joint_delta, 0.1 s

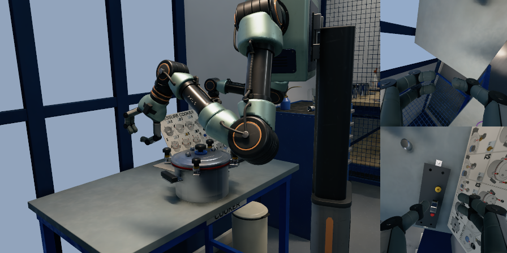R joints 13 35 86 34 -99 0, 470 -459 181, 0 1 -100, 100 -4 0, 50, tips 0 -34 146, 12 33 147, -12 33 147. L joints -12 28 141 19 -90 22, 436 275 321, 58 0 -81, -81 0 -58, 25, tips 0 22 130, 12 -20 131, -12 -20 130. Torso joints 943. Base. Camera -151 1111 556, 43 -88 -20, -90 -43 -4

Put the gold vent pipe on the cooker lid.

R504492501490494501501t500500500i500500500m500500500 L499522493516514515500t500501500i500500500m500500500 B496485487
